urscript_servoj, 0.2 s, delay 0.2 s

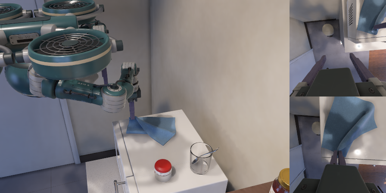R joints 78 30 -87 102 79 -90 73, 328 -97 69, 0 -1 -100, -3 -100 1, 4. L joints 88 35 -75 129 98 -102 95, 240 98 170, 0 0 -100, 0 -100 0, 80. Torso joints 909. Camera 171 -1022 761, 19 82 -53, 97 -25 -3
servoj([1.3548, 0.5279, -1.5108, 1.7857, 1.3750, -1.5717, 1.2801]) # right
rq_move(242) # right
servoj([1.5342, 0.6034, -1.3046, 2.2439, 1.7021, -1.7823, 1.6515]) # left
rq_move(0) # left
set_torso([0.909])

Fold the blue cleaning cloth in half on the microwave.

servoj([1.3319, 0.4985, -1.5194, 1.7639, 1.3544, -1.5506, 1.2982]) # right
rq_move(245) # right
servoj([1.5335, 0.6044, -1.3041, 2.2446, 1.7017, -1.7814, 1.6509]) # left
